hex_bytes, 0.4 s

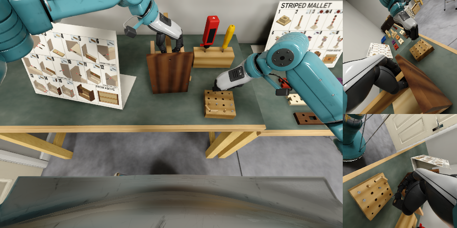R 190 435 336, 14 91 39, -98 19 -9, 0, tips 18 35 107, 19 50 107, 7 44 67. L -6 375 451, -1 100 9, -100 0 -7, 11, tips 16 -32 124, 23 -58 125, 5 -58 125. Base. Head 0 62. Camera 1367, 0 88 47, 100 0 0

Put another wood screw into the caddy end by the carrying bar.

7DB9357178CD5F368EFFF800800800800800800800800800800800800800800800FFF800800800800800800800800800800800800800800
